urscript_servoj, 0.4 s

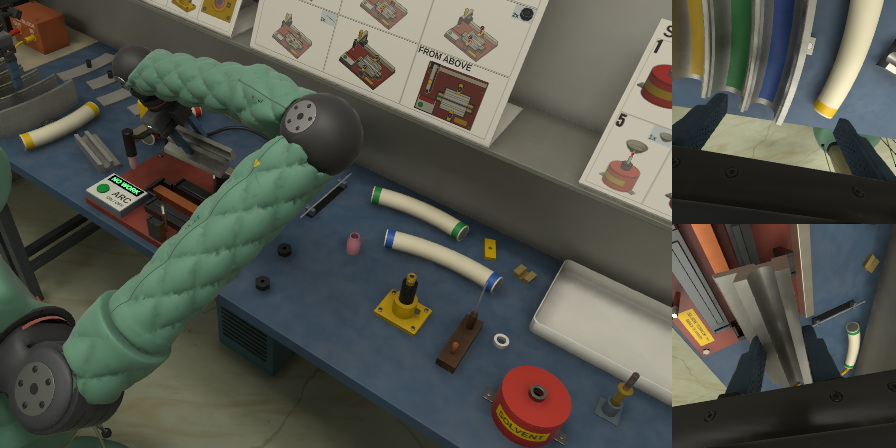R joints 135 22 -105 119 -76 89 -2, 588 31 223, 39 -25 -89, 92 9 38, 38. L joints -54 86 81 114 99 -116 23, 507 652 167, 0 0 -100, 0 -100 0, 110. Torso joints 472. Camera -112 -808 992, 62 40 -68, 60 -79 8
servoj([2.3498, 0.3805, -1.8253, 2.0849, -1.3177, 1.5558, -0.0361]) # right
rq_move(167) # right
servoj([-0.9400, 1.5039, 1.4202, 1.9904, 1.7354, -2.0200, 0.3930]) # left
rq_move(0) # left
set_torso([0.472])

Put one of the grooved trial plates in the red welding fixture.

servoj([2.2098, 0.3318, -1.8495, 1.9960, -1.2008, 1.5563, -0.0966]) # right
rq_move(254) # right
servoj([-0.9399, 1.5016, 1.4203, 1.9935, 1.7348, -2.0194, 0.3936]) # left
set_torso([0.473])
